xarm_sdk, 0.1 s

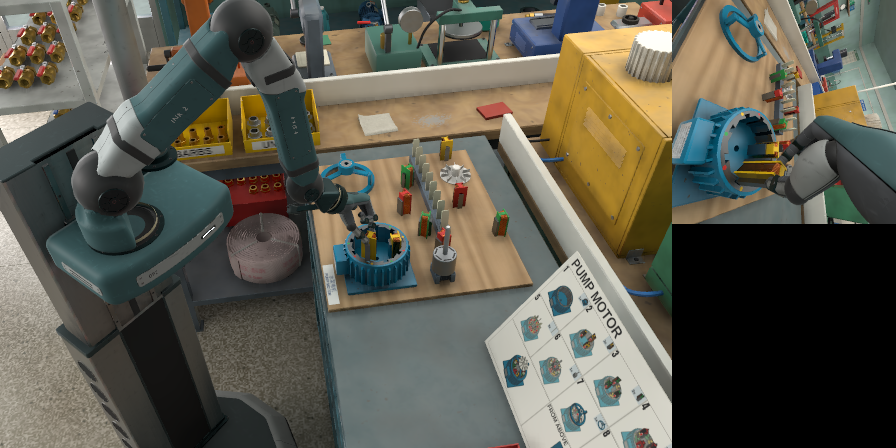R 299 430 163, 46 3 -89, -6 100 1, 8, tips 15 29 124, 16 60 125, 7 45 63. Base. Camera 862 -385 1113, -46 57 -68, 80 60 -4
arm.set_servo_cartesian([299.1, 430.1, 163.4, 179.6, 27.5, -176.8])
arm.set_gripper_position(72)
arm.move_thumb(14.9, 29.1, 123.8)
arm.move_index(15.7, 59.7, 125.1)
arm.move_middle(6.7, 44.7, 63.1)
base.move(0.0, 0.0, 0.0)

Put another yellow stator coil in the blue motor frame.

arm.set_servo_cartesian([298.2, 429.9, 154.2, 179.4, 27.3, -176.8])
arm.set_gripper_position(0)
arm.move_thumb(17.3, 62.8, 109.0)
arm.move_index(22.6, 26.0, 107.1)
arm.move_middle(6.6, 44.7, 63.7)
